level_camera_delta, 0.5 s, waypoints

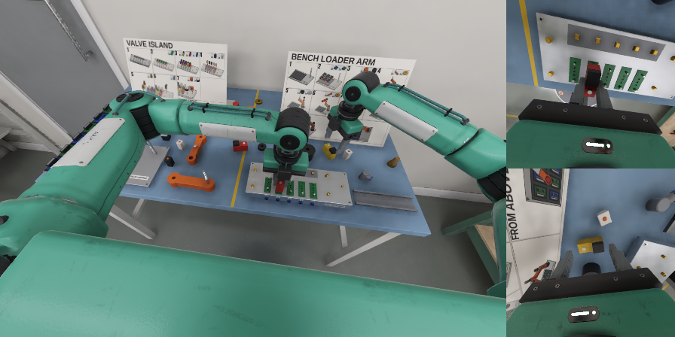R 291 485 470, 1 100 0, 28 0 -96, 70. L 83 477 298, 0 100 0, 99 0 -14, 21. Base. Camera 547, 0 81 59, 100 0 0

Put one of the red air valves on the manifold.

L500513499500500500490 B500500500
